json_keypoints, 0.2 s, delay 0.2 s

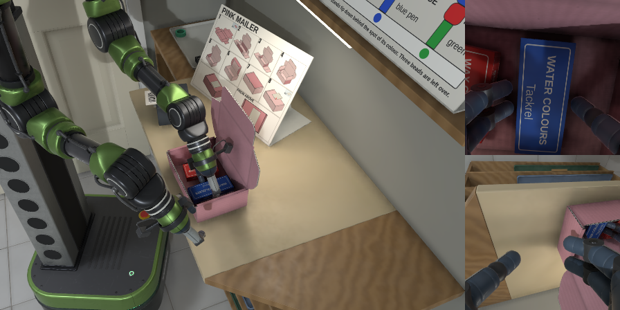R 437 -364 131, 30 43 -85, -55 81 22, 43, tips 0 -31 145, 12 29 146, -12 29 146. L 457 -157 23, 12 6 -99, 45 -89 0, 58, tips 0 38 145, 12 -38 147, -12 -37 146. Base. Camera 542 -976 961, -2 71 -70, 100 4 1
{"right": {"points": [400.2, -416.5, 233.0, 454.0, -389.8, 124.4, 419.0, -338.7, 138.1], "thumb": [0.0, -31.2, 145.3], "index": [11.5, 29.3, 146.5], "middle": [-11.5, 29.4, 146.5]}, "left": {"points": [442.4, -164.8, 141.7, 474.4, -192.4, 22.8, 439.2, -122.6, 22.8], "thumb": [0.0, 37.7, 144.9], "index": [11.5, -38.5, 146.5], "middle": [-11.5, -36.6, 146.4]}, "base": [0.0, 0.0, 0.000]}

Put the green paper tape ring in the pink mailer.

{"right": {"points": [399.9, -416.2, 233.1, 453.7, -389.7, 124.4, 418.8, -338.8, 138.0], "thumb": [0.0, -30.3, 144.7], "index": [11.5, 28.8, 145.9], "middle": [-11.5, 29.2, 146.3]}, "left": {"points": [421.8, -124.5, 214.9, 448.7, -159.8, 96.5, 408.0, -92.0, 93.5], "thumb": [0.0, 38.6, 145.9], "index": [11.5, -37.9, 146.5], "middle": [-11.5, -37.2, 146.4]}}
